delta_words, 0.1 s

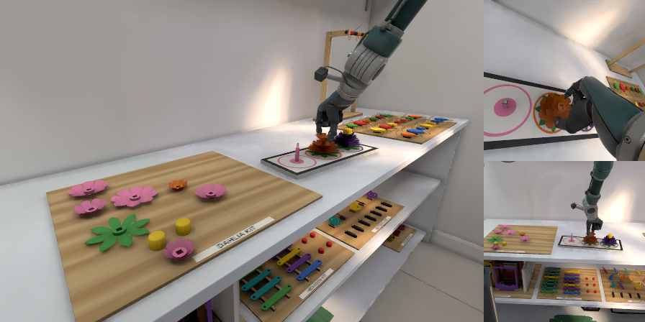R 244 192 723, -5 100 -3, -20 2 98, 27, tips 16 18 124, 15 76 125, 6 44 69, -10 41 61, -22 40 55. Base. Camera 261, -1 35 94, 100 2 0

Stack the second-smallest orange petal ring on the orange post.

R right 1 near 1 tipaway 0 close 15t500504500i500496499m500500500r500500501l501501500 B500500500
